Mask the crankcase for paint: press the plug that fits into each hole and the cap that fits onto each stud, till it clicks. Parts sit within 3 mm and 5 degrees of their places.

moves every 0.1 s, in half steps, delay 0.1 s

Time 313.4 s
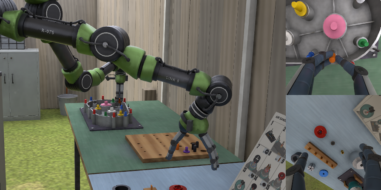C512 R539609536500600499590500457126t500425646i512574647m488574647e475522541 L469619796499600492499508600005t500512646i512491647m488488647e424580712

hold
hold
hold
hold
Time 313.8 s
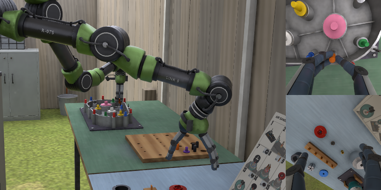C512 R539609536500600499590500457126t500425646i512574647m488574647e475522541 L469619796499600492499508600005t500512646i512491647m488488647e424580712

L499502499t500493497i500506498m500507497
L500506500t500491496i500508497m500509496
L499508501t500490496
L497508500
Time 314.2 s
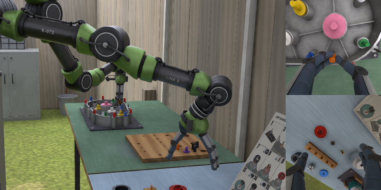C512 R539609536500600499590500457126t500425646i512574647m488574647e475522541 L469620796499600492499508600005t500512645i512491647m488489647e424580712

L497508500
L499510499
L499510499
L497508497
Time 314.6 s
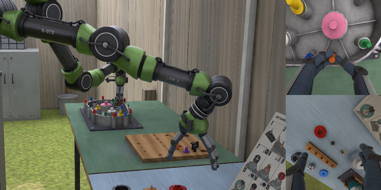C512 R539609536500600499590500457126t500425646i512574647m488574647e475522541 L469622796499600492499508600004t500511645i512491647m488489647e424580712

L496506499
L496506499
hold
hold
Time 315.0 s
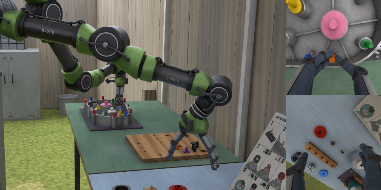C512 R539609536500600499590500457126t500425646i512574647m488574647e475522541 L469623796499600492499508600004t500511645i512491647m488488647e424580711

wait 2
L499500499i500509496m500510496
L499502499
L499504499
L499506499
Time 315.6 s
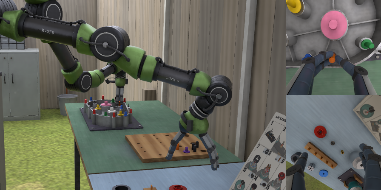C512 R539609536500600499590500457126t500425646i512574647m488574647e475522541 L469623796499600492499508600004t500511645i512492647m488488647e424580711

L499508499
L499510499
L499510499
L497512497
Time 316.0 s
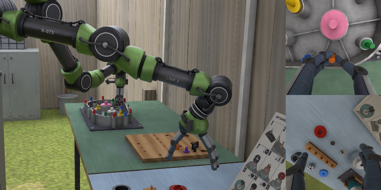C512 R539609536500600499590500457126t500425646i512574647m488574647e475522542 L469624796499600492499508600004t500511645i512492647m488488646e424580711

hold
L497512497
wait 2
L497508497
L497506497
L497502497
L497498497
L497496497
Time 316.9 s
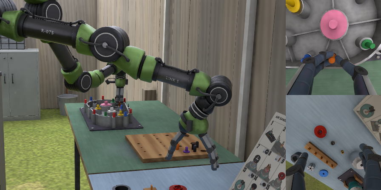C512 R539609536500600499590500457126t500425646i512574647m488574647e475522541 L469624796499600492499508600003t500511645i512492646m488488646e423580711

L496494499
L496494499
hold
L497494497
hold
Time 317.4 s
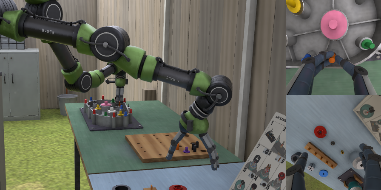C512 R539609536500600499590500457126t500425646i512574647m488574647e475522541 L469624796499600492499508600004t500511645i512492646m488488646e423580711

hold
Lt500495498i500504499m500506498
Lt500499500i500499500m500500501
Lt500501500i500499500m500498500
Lt500503500i500497500m500497500
Lt500504499i500497499m500496499
Lt500506499i500491499m500494499
Lt500505500
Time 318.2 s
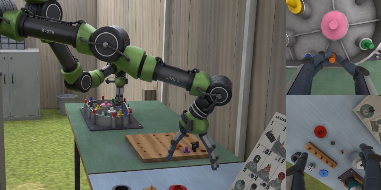C512 R539609536500600499590500457126t500425646i512574647m488574647e475522541 L469623796499600492499508600011t500515645i512489647m488484647e423580711

Li500494500m500497500
Lm500500501
Lm500501500
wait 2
L497492497
L497484497
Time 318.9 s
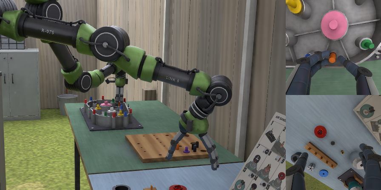C512 R539609536500600499590500457126t500425646i512574647m488574647e475522541 L469623796499600492499508600020t500519645i512482646m488482646e423580711

L499474499
L500468500
L500460500
L500458497
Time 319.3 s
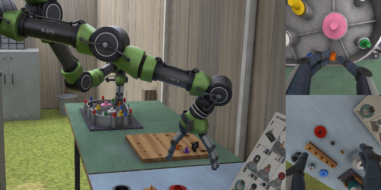C512 R539609536500600499590500457126t500425646i512574647m488574647e475522541 L469620796499600492499508600020t500519645i512482646m488482646e424580712

L506460481500504500500
L517468461500508500500
L528478438500512500500
L537484420500514500500
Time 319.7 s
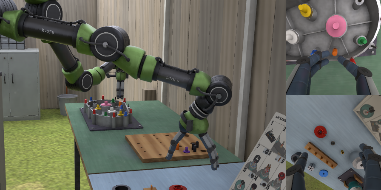C512 R539609536500600499590500457126t500425646i512574647m488574647e475522541 L470614794499600492501508600020t500519645i512482646m488482646e424580711

L542488405500518500500
L546488392500520500500
L549492384500522500500
L549494378497522500500
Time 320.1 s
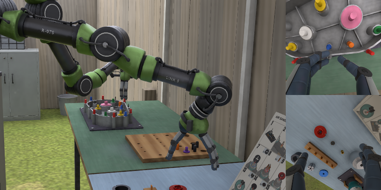C512 R539609536500600499590500457126t500425646i512574647m488574647e475522541 L477612780498600493510507599020t500519645i512482646m488482646e425584703

L548496375497522500500
L550496374497522500500t500505500i500495500m500495500
L551496372500524500500
L551494372500524500500
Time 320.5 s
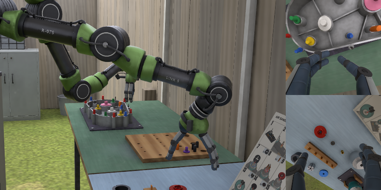C512 R539609536500600499590500457126t500425646i512574647m488574647e475522542 L485612761497600493522508597021t500520645i512482646m488481646e424588693

L550496374499524499500
L550498377499522499500
L551500378497522500500
L554500381499522499500
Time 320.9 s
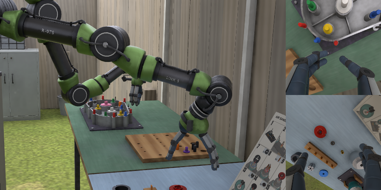C512 R539609536500600499590500457126t500425646i512574647m488574647e475522542 L494611740496600493535508593030t500524645i512477646m488477646e424590685

L556496379499524499500
L554496375499524499500
L553496374499524501500
L554498375499522501500
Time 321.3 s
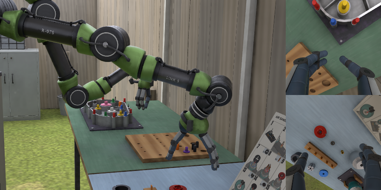C512 R539609536500600499590500457126t500425646i512574647m488574647e475522542 L503611721495600494547508588030t500524645i512477646m488477646e425591679

L553500377499522499500
L551502378499522499500
L551502378499524499500
L551500378499524499500
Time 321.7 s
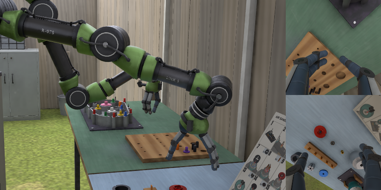C512 R539609536500600499590500457126t500425646i512574647m488574647e475522542 L512611700494600494558508581030t500524645i512477646m488477646e428591673

L550502377499524499500
L551504375499522499500
L553504374499522499500
L553504374499522499500
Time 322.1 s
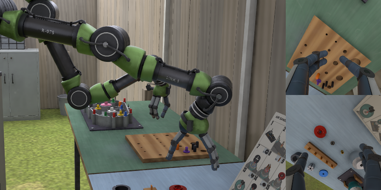C512 R539609536500600499590500457126t500425646i512574647m488574647e475522542 L521612680493600495568508573030t500524645i512477646m488477646e433589667

L550504380499522499500
L546504387500522500500
L541506398499520499500
L534510408497516500500
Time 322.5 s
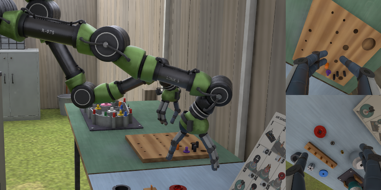C512 R539609536500600499590500457126t500425646i512574647m488574647e475522541 L530613661493600496577508564030t500524645i512477646m488477646e439586661

L530514421497514500500
L528516435499512499500
L522522450500510500500
L519528463
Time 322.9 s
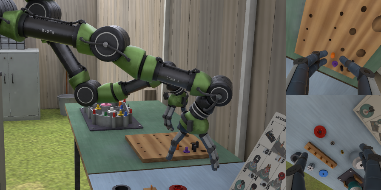C512 R539609536500600499590500457126t500425646i512574647m488574647e475522541 L535615647492600496582509557030t500524645i512477646m488477646e444583656

L511530477500504500500
L504530487
L500526497
L497522500
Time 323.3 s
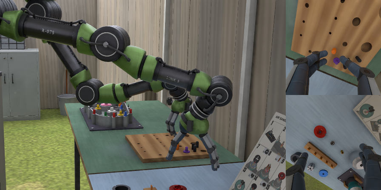C512 R539609536500600500590500457126t500425646i512574647m488574647e475522541 L538620642492600497584509554030t500524645i512477646m488477646e445581654

L496516502
L496512504
L497508503
L496506502
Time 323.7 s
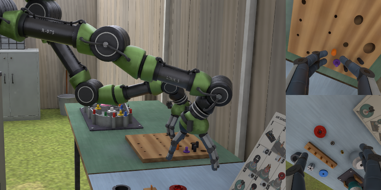C512 R539609536500600500590500457126t500425646i512574647m488574647e475522541 L538623642492600496584509554030t500524645i512477646m488477646e445582654

hold
hold
hold
hold
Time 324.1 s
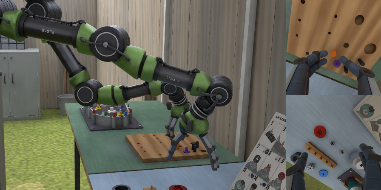C512 R539609536500600500590500457126t500425646i512574647m488574647e475522541 L538624642492600496584509554030t500524645i512477646m488477646e444582654

hold
L499498501
L499500504
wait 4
L499500501
L500506500
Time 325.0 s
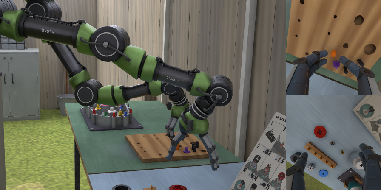C512 R539609536500600500590500457126t500425646i512574647m488574647e475522541 L538624642492600496584509554030t500524645i512477646m488477646e444582654

L500512503
L500518503
L499524501
L499526499
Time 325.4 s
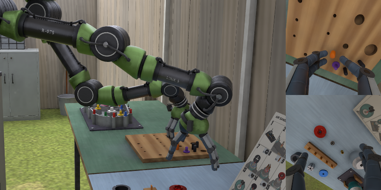C512 R539609536500600500590500457126t500425646i512574647m488574647e475522541 L538627642492600496584509554030t500524645i512477646m488477646e444582654

L499524499
L497518500
hold
L496506502
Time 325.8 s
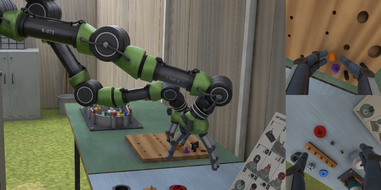C512 R539609536500600500590500457126t500425646i512574647m488574647e475522541 L538631642492600496584509554030t500524645i512477646m488477646e444582654

hold
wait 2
Lt500496500i500503500m500504500
Li500504500
Lt500495500m500504500
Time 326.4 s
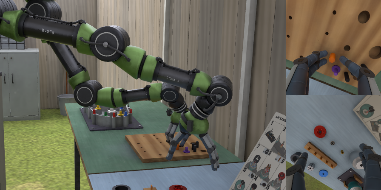C512 R539609536500600500590500457126t500425646i512574647m488574647e475522541 L538631642492600496584509554029t500524645i512478646m488477646e443583655

Lt500495500i500504500m500504500
Lt500495500i500504500m500504500
Lt500495500i500504500m500504500
Lt500495500i500504500m500504500
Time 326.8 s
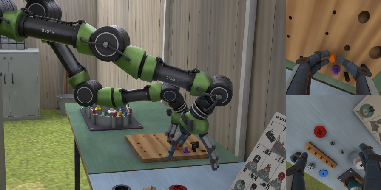C512 R539609536500600500590500457126t500425646i512574647m488574647e475522541 L538631642492600496584509554018t500517645i512482646m488482646e443583654

Lt500495500i500504500m500504500
Lt500495500i500504500m500504500
Lt500501500i500504500m500499500
Lt500501500i500504500
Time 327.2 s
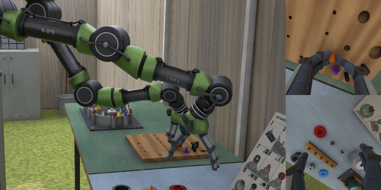C512 R539609536500600500590500457126t500425646i512574647m488574647e475522541 L538631642492600496584509554009t500513646i512487646m488485647e443583655

Li500505500
Li500505500
Li500505500
Li500505500
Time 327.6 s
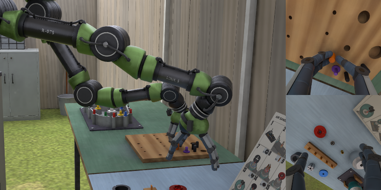C512 R539609536500600500590500457126t500425646i512574647m488574647e475522541 L538631642492600496584509554009t500514646i512491647m488484647e443583655

Lt500496499i500502499m500503499
hold
Lt500495499i500500499
Lt500497499i500501499m500504499
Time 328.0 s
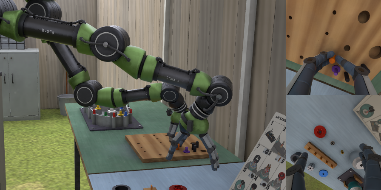C512 R539609536500600500590500457126t500425646i512574647m488574647e475522541 L538631642492600496584509554006t500512645i512494646m488485646e443583655

hold
Lt500497499
Lm500505499
hold
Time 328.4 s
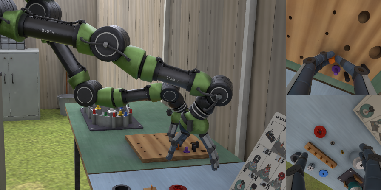C512 R539609536500600500590500457126t500425646i512574647m488574647e475522541 L538631642492600496584509554005t500512645i512494646m488485646e443583655

hold
L499492501
L499484501t500496499
L499476501t500496498i500501500m500505498
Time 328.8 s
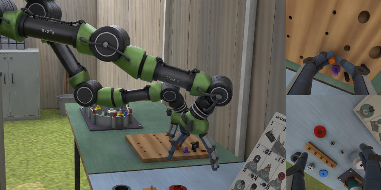C512 R539609536500600500590500457126t500425646i512574647m488574647e475522541 L538631642492600496584509554005t500512645i512494646m488485647e443583655

L497468500
L497462500t500496498i500502500m500506498
L497452500
L492444509
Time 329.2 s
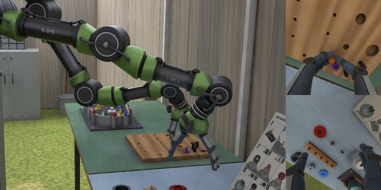C512 R539609536500600500590500457126t500425646i512574647m488574647e475522541 L538627642492600496584508554004t500511645i512495646m488485647e444582654

L486438520500496500500
L472442542500494500500t500495498
L457448561500490500500i500501499m500507498
L442454582500486500500
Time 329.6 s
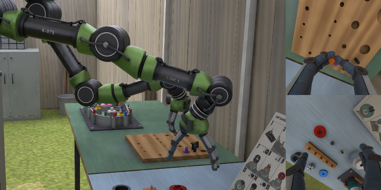C512 R539609536500600500590500457126t500425646i512574647m488574647e475522541 L537618645493600496583508555004t500511645i512496646m488485647e444582655

L432460595500484500500i500502499
L427468607499482501500t500494498m500508497
L426478614499480501500
L427486618500480500500
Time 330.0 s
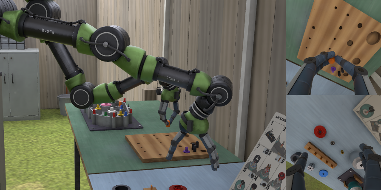C512 R539609536500600500590500457126t500425646i512574647m488574647e475522541 L527611659494600495578508562003t500511645i512496645m488485647e437587661

L427490618500480500500m500509497
L427494618501480501500
L427494618501480501500
L423496617501480501500
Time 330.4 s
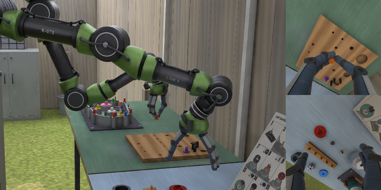C512 R539609536500600500590500457126t500425646i512574647m488574647e475522541 L515609678494600494571508570003t500511645i512497645m488485647e429591667

L420496614500480500500
L422496618500480500500
L425496621500480500500
L425498621501480501500
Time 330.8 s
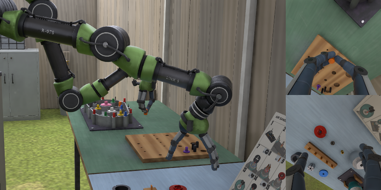C512 R539609536500600500590500457126t500425646i512574647m488574647e475522541 L503608697495600493562509578003t500511645i512497645m488485647e421593672

L424500618501480501500
L422500616501480501500
L420496614500480500500
L419496613500480500500
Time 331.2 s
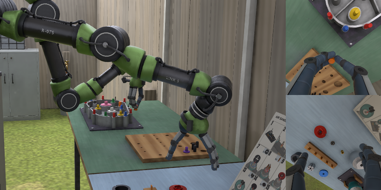C512 R539609536500600500590500457126t500425646i512574647m488574647e475522541 L491609717495600492553509584003t500511645i512497645m488485647e416594676

L417498612500480500500
L419498613501480501500
L420498611503480500500
L421494613503480500500
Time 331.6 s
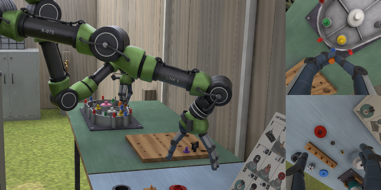C512 R539609536500600499590500457126t500425646i512574647m488574647e475522541 L478608736497600491543510590003t500511645i512497645m488485647e413594680

L421494613500480500500
L422496616500480500500i500499500
L422500618500480500500
L420500617501480501500
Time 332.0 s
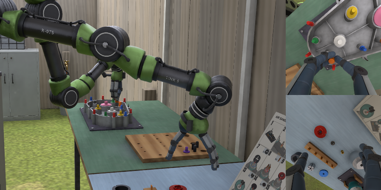C512 R539609536500600499590500457126t500425646i512574647m488574647e475522541 L466608754498600491533510594003t500511645i512497645m488485647e412593686

L419498616501480501500
L422498616503480500500
L424500616501480499500
L428502611501480499500
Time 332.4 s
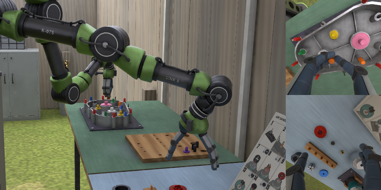C512 R539609536500600499590500457126t500425646i512574647m488574647e475522541 L453608774499600490522510597003t500510645i512496645m488485647e412591696

L431504605500480500500
L437506597501482501500
L440506587501484501500
L446506575503488500500m500510496
